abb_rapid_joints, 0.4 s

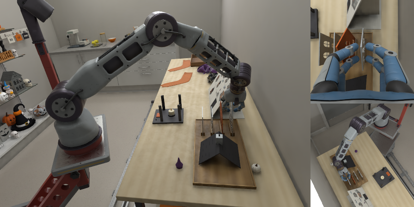R joints 7 56 76 42 48 -11, 909 37 161, 19 47 -86, 91 -41 -3, 15, tips 18 -16 147, 18 16 147, -18 16 147, -18 -16 147. Torso joints 558. Base. Camera 358 -757 702, 18 87 -46, 96 -26 -12
MoveAbsJ [6.9,56.5,75.7,41.7,47.5,-10.7], vmax, fine, tool0;
g_MoveTo 15.5;
Set_thumb [18.4,-15.7,146.9];
Set_index [18.4,15.7,146.6];
Set_middle [-18.4,15.8,146.6];
Set_ring [-18.4,-15.7,146.5];
Set_torso [558.1];
Set_base [0.0,0.0,0.0];

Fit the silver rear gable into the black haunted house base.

g_MoveTo 1.4;
Set_thumb [18.4,-6.7,146.9];
Set_index [18.4,8.3,146.7];
Set_middle [-18.4,8.5,146.8];
Set_ring [-18.4,-8.9,146.6];
